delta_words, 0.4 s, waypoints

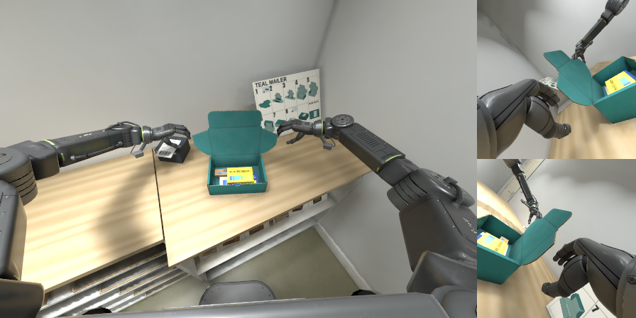R 188 433 504, -54 82 19, -78 -57 27, 44, tips 13 11 104, 18 67 105, 3 68 105, -10 68 102, -23 70 92. L -223 433 483, 53 81 25, -73 59 -35, 44, tips 13 -11 104, 18 -67 105, 3 -68 105, -11 -68 102, -23 -70 92. Base. Head -3 48. Camera 1447, 0 75 67, 100 0 0

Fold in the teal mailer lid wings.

R left 14 away 1 tipaway 0 close 1t500500500i500500500r500500500 L right 23 down 1 away 10 tipaway 0 open 1t500501500i500501500m500500500r500500500 B500500500 E499500
